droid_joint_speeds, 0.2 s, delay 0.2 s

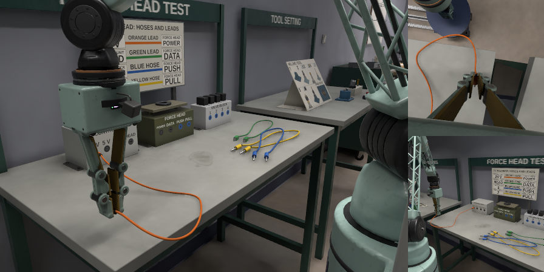R joints -39 23 125 0 31 39, 479 370 921, 0 1 -100, 0 100 1, 11. Torso joints 26. Camera -18 689 1234, 60 -74 -29, -78 -63 0

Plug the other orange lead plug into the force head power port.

[0.36, -0.13, -0.02, 0.00, 0.15, -0.36, 1.00, 0.000]
